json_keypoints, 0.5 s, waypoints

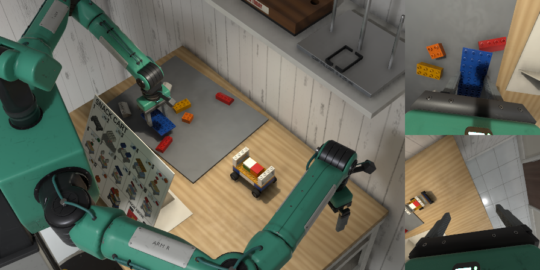R 654 -411 322, 0 0 -100, 0 -100 0, 110. L 442 296 66, 0 1 -100, -97 -24 0, 57. Base. Camera 117 -1002 1580, 22 59 -78, 90 -42 -6
{"right": {"points": [654.3, -411.1, 441.9, 654.1, -346.3, 321.8, 654.1, -476.3, 322.0]}, "left": {"points": [442.0, 295.5, 185.7, 404.9, 287.2, 65.6, 479.4, 305.4, 65.8]}, "base": [0.0, 0.0, 0.000]}

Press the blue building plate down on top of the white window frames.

{"right": {"points": [655.0, -412.7, 440.5, 654.8, -347.7, 320.5, 654.8, -477.7, 320.5]}, "left": {"points": [536.1, 127.8, 255.2, 504.0, 119.3, 135.2, 568.2, 137.3, 135.2]}, "base": [-0.1, 0.0, 0.000]}
